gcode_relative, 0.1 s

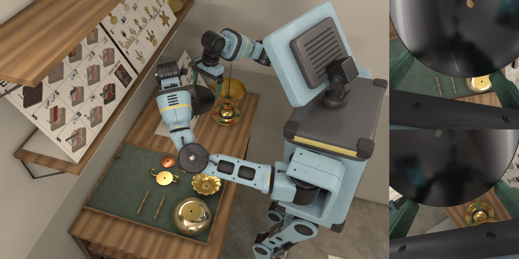R 486 -55 407, 4 18 -98, 97 -22 0, 110. L 522 100 406, -5 -19 -98, -97 22 0, 110. Base. Camera 33 857 1274, 33 -59 -74, -88 -48 -1

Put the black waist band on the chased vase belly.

T1 G91 G1 X0.0 Y0.0 Z0.0 A0.0 B0.0 C0.0 S109.6
T2 G91 G1 X0.0 Y0.0 Z0.0 A0.0 B0.0 C0.0 S109.4
M100 (base) 0.4 -1.3 -0.6
